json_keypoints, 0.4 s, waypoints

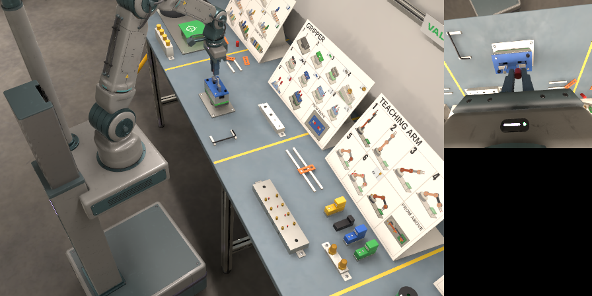R 513 96 155, 0 0 -100, 22 98 0, 14. Base. Camera -222 -993 1160, 39 55 -74, 82 -58 0
{"arm": {"points": [512.4, 95.7, 275.2, 509.0, 79.4, 155.1, 516.5, 113.0, 155.2]}, "base": [0.0, 0.0, 0.000]}

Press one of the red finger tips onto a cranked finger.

{"arm": {"points": [512.5, 95.9, 273.0, 510.7, 86.5, 153.0, 515.1, 106.2, 153.0]}, "base": [0.1, 0.0, 0.000]}
